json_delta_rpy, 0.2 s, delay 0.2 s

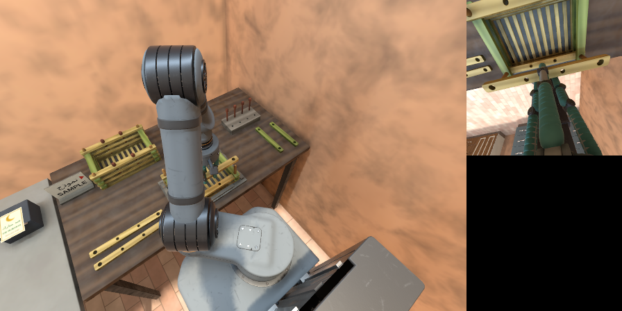R 397 -50 156, 0 1 -100, 50 -87 -1, 35. Base. Camera -1 125 861, 48 -35 -80, -59 -80 0

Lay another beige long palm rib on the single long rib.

{"arm": {"position": {"x": -9.3, "y": -0.1, "z": -4.6}, "grip": 0.00}}
